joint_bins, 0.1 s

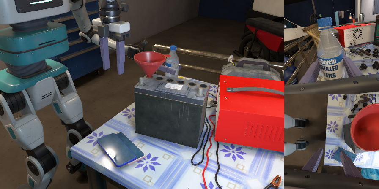R joints 125 -4 -133 77 -40 63 149, 480 12 244, 0 0 -100, 100 -7 0, 60. L joints -23 29 11 98 -42 1 -107, 506 460 85, 98 9 -18, 9 -100 0, 66. Torso joints 354. Camera 1029 -608 590, -50 72 -48, 83 56 0

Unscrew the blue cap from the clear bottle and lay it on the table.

128 128 128 128 128 128 128 120 127 128 128 129 128 129 128 112 128
